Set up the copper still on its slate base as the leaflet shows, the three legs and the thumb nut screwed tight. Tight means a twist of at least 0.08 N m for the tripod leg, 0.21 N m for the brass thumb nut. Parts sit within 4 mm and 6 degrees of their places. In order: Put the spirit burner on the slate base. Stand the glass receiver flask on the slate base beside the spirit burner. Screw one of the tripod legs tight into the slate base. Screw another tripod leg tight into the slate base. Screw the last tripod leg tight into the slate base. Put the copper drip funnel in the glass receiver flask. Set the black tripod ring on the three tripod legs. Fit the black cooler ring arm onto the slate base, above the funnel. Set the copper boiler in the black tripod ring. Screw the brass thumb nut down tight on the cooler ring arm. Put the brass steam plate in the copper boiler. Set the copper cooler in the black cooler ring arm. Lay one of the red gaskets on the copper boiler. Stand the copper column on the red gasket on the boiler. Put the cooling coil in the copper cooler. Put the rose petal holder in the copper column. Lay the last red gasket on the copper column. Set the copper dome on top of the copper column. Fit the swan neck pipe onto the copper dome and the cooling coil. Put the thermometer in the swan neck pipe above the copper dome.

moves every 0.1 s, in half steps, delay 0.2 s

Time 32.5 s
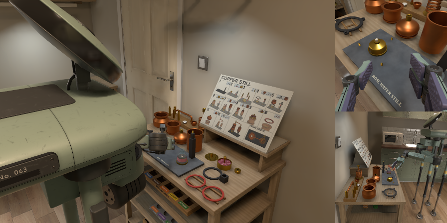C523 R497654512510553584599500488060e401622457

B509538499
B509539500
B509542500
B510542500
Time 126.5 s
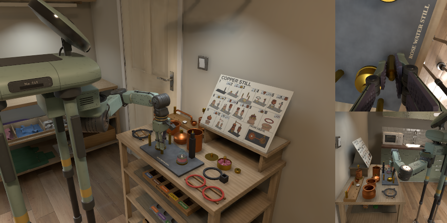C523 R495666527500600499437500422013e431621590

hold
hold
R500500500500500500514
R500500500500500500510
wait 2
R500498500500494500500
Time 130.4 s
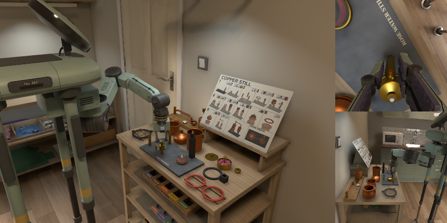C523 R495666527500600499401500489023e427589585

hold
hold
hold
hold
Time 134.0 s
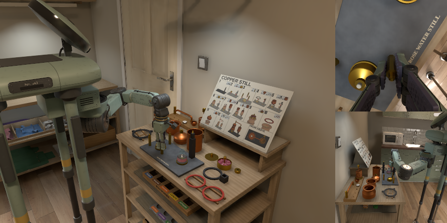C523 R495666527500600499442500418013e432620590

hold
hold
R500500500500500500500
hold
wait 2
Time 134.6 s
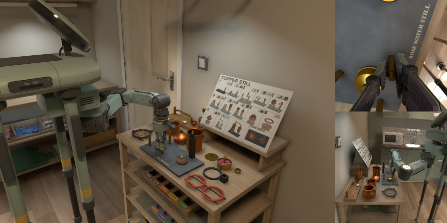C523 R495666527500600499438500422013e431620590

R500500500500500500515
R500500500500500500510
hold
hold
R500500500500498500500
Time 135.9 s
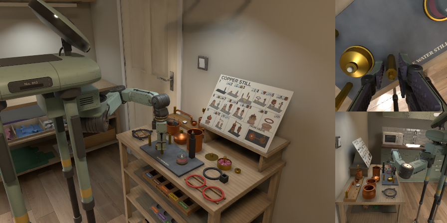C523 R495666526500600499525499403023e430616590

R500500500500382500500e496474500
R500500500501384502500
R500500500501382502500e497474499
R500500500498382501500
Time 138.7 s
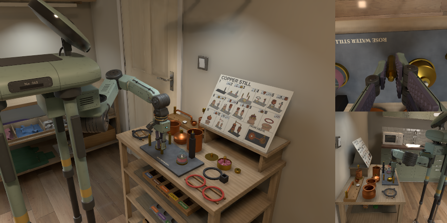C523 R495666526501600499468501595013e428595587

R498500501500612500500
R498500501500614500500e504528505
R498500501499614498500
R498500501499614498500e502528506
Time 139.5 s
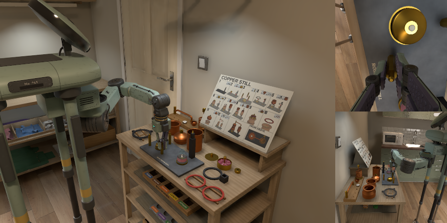C523 R495666526500600499594500535013e429608589

R498500501499612498500
R499500498499614498500e503522501
R499500498499610498500
R499500498499610498500
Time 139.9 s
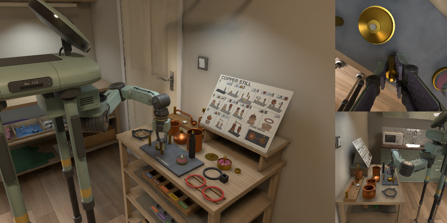C523 R495666527500600499585500447013e430613590

R497500499499594498500e502518499
R497500499500570500500
R497500499500562500500
R497500499500562500500
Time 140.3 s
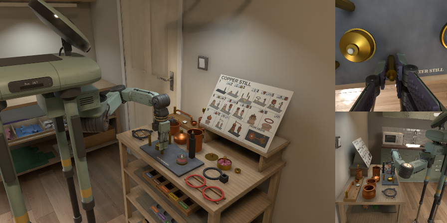C523 R495666527500600499543499410013e431616590

R497500499500558500500e501510502
R497500499500550500500
R497498499500542500500
R497498499500536500500
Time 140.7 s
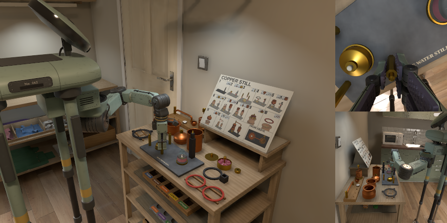C523 R495666527501600499503499400013e431619590

R497498499498528501500
R497498499498520501500e499498498
hold
hold
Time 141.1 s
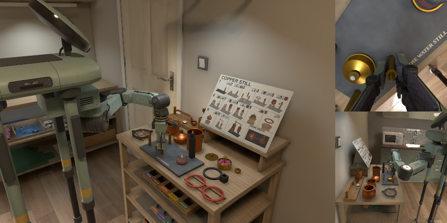C523 R495666527501600499481499402013e431620590

R500500500500500500500
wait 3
R500500500500500500514
R500500500500500500510
hold
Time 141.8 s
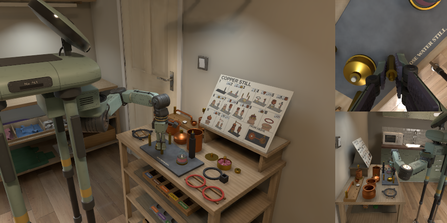C523 R495666527501600499480499402013e431619590

hold
hold
R500498500500486500500
R497498499500464500500
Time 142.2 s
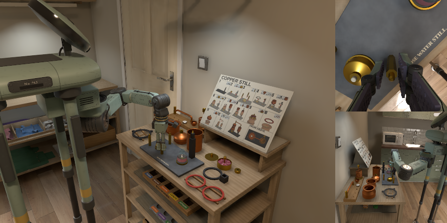C523 R495666527501600499479499402023e431619590

R497500499501436502500
R500502500499412503500e498484501
R500500500498412501500
R500500500500428500486
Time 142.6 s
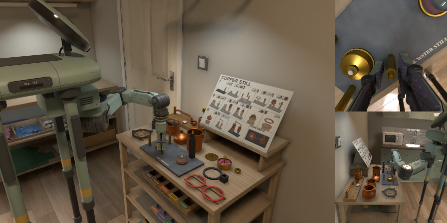C523 R495666526500600499512499401023e431618590

R500500500500456500500
R500500500500482500500
hold
hold
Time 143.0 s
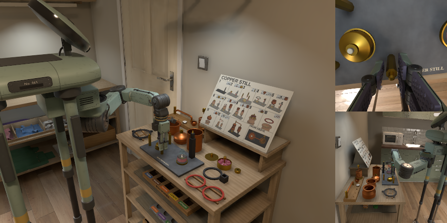C523 R495666526500600499555499416014e430616590

hold
R500500500500500500495
R500500500500510500500
R499500498500524500500
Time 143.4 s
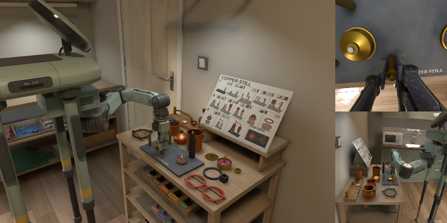C523 R495666526500600499555499416013e430616590

R499500498500544500500e502500499
R497500499500564500500
R498500501500564500500
R497500499500552500500
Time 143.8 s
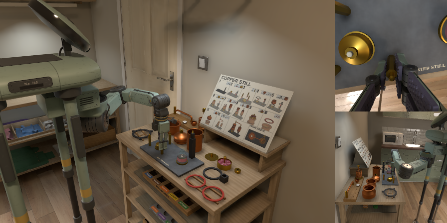C523 R495666527500600499534499406013e431617590

R497500499500550500500
R499500498500556500500e500506500
R497500499500558500500
R497500499500554500500
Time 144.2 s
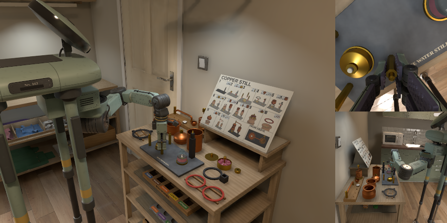C523 R495666527500600499489499401013e431619590

R497500499500544500500
R497500499500538500500
R497500499500530500500
R497500499500522500500
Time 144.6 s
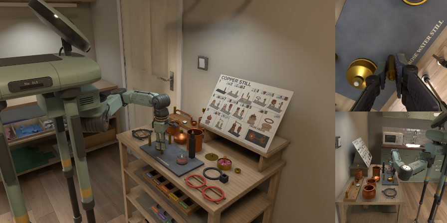C523 R495666527500600499460500408013e432621590

R497500499500514500500e496496501
hold
hold
R500500500
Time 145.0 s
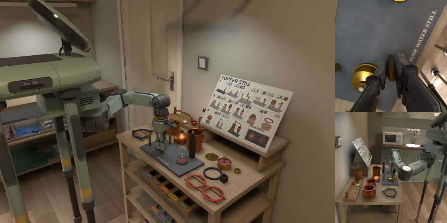C523 R495666527500600500447500415013e432621590

hold
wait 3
R500500500500500500514
R500500500500500500510
hold
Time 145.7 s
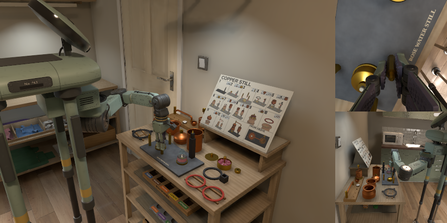C523 R495666527500600500447500415013e432621590

hold
hold
hold
R500498500500490500500
R497498499498468501500
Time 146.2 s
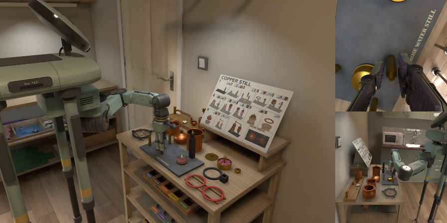C523 R495666527500600500448500415023e432621590

R497500499498442501500
R500500500500416500500e496488501
R500500500501400502500
R500500500501394502500e497478503
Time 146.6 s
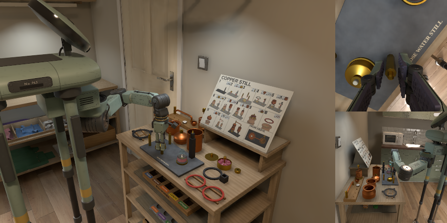C523 R495666526500600499484499401023e431620590

R500500500500394500500
R500500500500394500500e496476500
R500502500498402501500
R500500500498422501500
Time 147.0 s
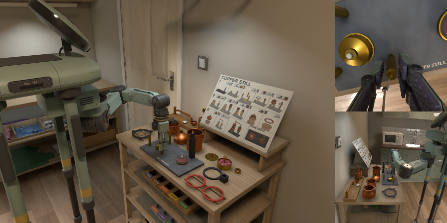C523 R495666526500600499557499418023e430615590

R500500500500450500486
R500500500500476500500
R500500500
hold
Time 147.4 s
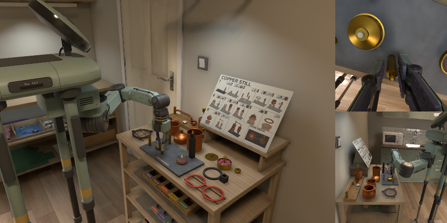C523 R495666526501600499585499447016e430614590

hold
hold
R500500500500508500495
R500500500500522500500
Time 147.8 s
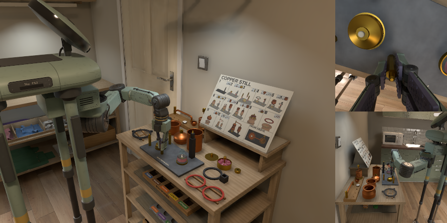C523 R495666526501600499585499447013e430614590

R500500500500540500500e502500499
R500500500500560500500
R500500500500564500500
R500500500500554500500
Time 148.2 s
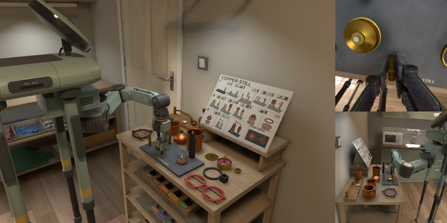C523 R495666526500600499563499422013e430615590

R497500499500548500500
R497500499500552500500e500502500
R497500499500556500500
R497500499500552500500
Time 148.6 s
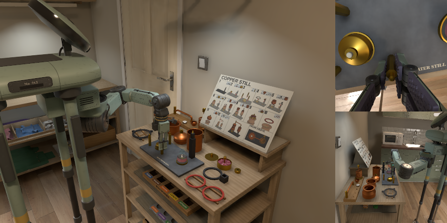C523 R495666527500600499529499404013e431617590

R497498499499546498500
R497498499499540498500
R497498499500530500500
R497498499500522500500
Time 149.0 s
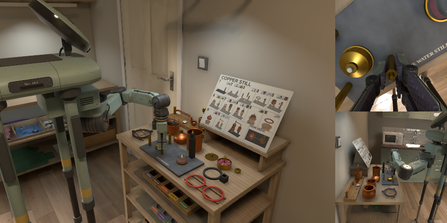C523 R495666527500600499497499400013e431619590

R497498499500514500500
hold
hold
R500500500500500500500
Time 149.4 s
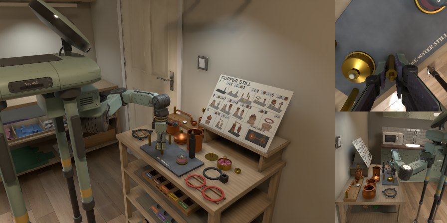C523 R495666527500600499488499401013e431620590

hold
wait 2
R500500500500500500514
R500500500500500500510
hold
